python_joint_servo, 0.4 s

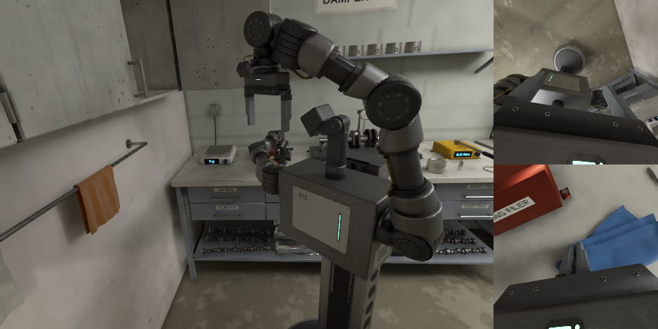R joints 94 118 74 50 66 -21 75, -493 -720 948, -45 -31 -84, -57 82 1, 4. L joints 166 -7 -122 53 18 115 -106, 314 -41 1469, 0 0 -100, 0 -100 0, 110. Torso joints 680. Camera 764 424 1611, -59 -73 -36, -76 64 -6
right.servo_j([1.641, 2.068, 1.290, 0.873, 1.149, -0.358, 1.304])
right.gripper.move(0.004)
left.servo_j([2.904, -0.124, -2.137, 0.920, 0.322, 2.008, -1.844])
left.gripper.move(0.110)
torso.move(0.680)

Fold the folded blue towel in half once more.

right.servo_j([1.631, 2.062, 1.287, 0.888, 1.167, -0.371, 1.284])
right.gripper.move(0.000)
